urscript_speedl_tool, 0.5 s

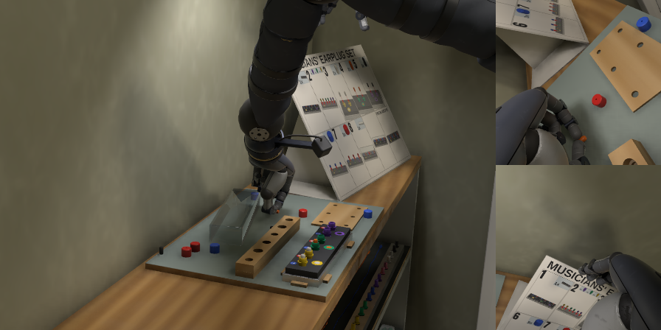R 174 102 1406, 0 100 0, -74 0 68, 96, tips 15 -12 123, 21 106 124, 4 106 125, -13 107 122, -28 104 102. L 55 428 1233, -13 99 5, -37 0 -93, 0, tips 17 -37 106, 19 -53 108, 7 -44 67, -10 -41 60, -22 -41 54. Camera 446, 1 27 96, 100 -3 0

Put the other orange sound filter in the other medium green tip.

speedl(in_tool([0.000, 0.000, 0.000, 0.00, 0.00, 0.00]), a=5) # right
rq_move(0) # right
set_thumb([0.000, 0.000, 0.000]) # right
set_index([0.000, 0.000, 0.000]) # right
set_middle([0.000, 0.000, 0.000]) # right
set_ring([0.000, 0.000, 0.000]) # right
set_little([0.000, 0.000, 0.000]) # right
speedl(in_tool([-0.006, -0.002, -0.044, 0.00, 0.00, 0.00]), a=5) # left
rq_move(254) # left
set_thumb([0.000, 0.000, 0.000]) # left
set_index([0.000, 0.000, 0.000]) # left
set_middle([0.000, 0.000, 0.000]) # left
set_ring([0.000, 0.000, 0.000]) # left
set_little([0.000, 0.000, 0.000]) # left
